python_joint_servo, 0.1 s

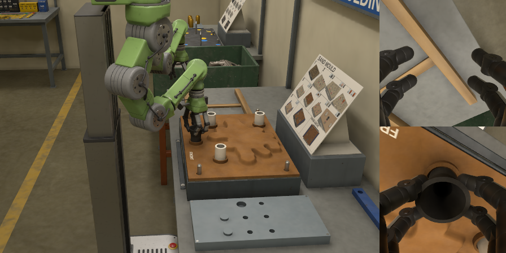R joints -52 -43 62 92 124 144 55, 246 19 150, -1 1 -100, -50 87 1, 29, tips 19 -22 145, 18 23 145, -18 23 145, -18 -23 145. L joints 70 -25 73 65 60 -148 -47, 206 551 192, 0 0 -100, -80 59 0, 63, tips 18 39 146, 18 -40 146, -18 -39 146, -18 39 147. Torso joints 810. Base. Camera 116 -1481 891, 6 90 -43, 100 -7 0
right.servo_j([-0.908, -0.757, 1.088, 1.605, 2.158, 2.512, 0.965])
right.gripper.move(0.029)
right.move_thumb(0.019, -0.022, 0.145)
right.move_index(0.018, 0.023, 0.145)
right.move_middle(-0.018, 0.023, 0.145)
right.move_ring(-0.018, -0.023, 0.145)
left.servo_j([1.229, -0.431, 1.268, 1.134, 1.053, -2.588, -0.812])
left.gripper.move(0.063)
left.move_thumb(0.018, 0.039, 0.146)
left.move_index(0.018, -0.040, 0.146)
left.move_middle(-0.018, -0.039, 0.146)
left.move_ring(-0.018, 0.039, 0.147)
torso.move(0.810)
base.move(0.000, 0.000, 0.000)

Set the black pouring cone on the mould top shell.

right.servo_j([-0.905, -0.754, 1.082, 1.606, 2.162, 2.507, 0.966])
right.gripper.move(0.014)
right.move_thumb(0.019, -0.007, 0.139)
right.move_index(0.019, 0.000, 0.136)
right.move_middle(-0.017, -0.001, 0.136)
right.move_ring(-0.017, 0.000, 0.136)
left.move_middle(-0.018, -0.040, 0.147)
left.move_ring(-0.018, 0.040, 0.147)
